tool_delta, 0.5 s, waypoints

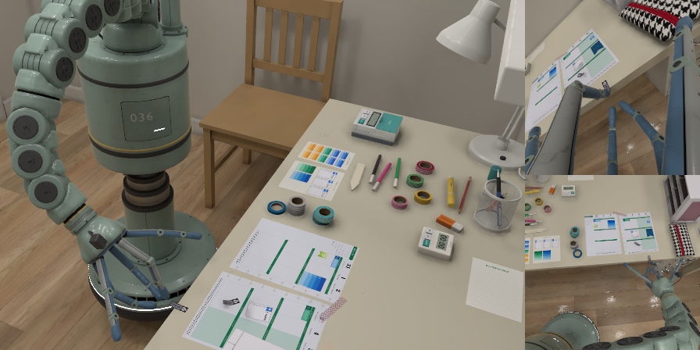R -166 800 697, 70 65 -30, -59 76 26, 24, tips 0 -18 192, 139 -45 165, 11 15 191, -11 15 191, -138 -45 165. Camera 807, 3 58 81, 100 -4 0

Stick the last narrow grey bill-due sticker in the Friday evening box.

R500486519t500500500i500500500m500500500r500500500l500500500
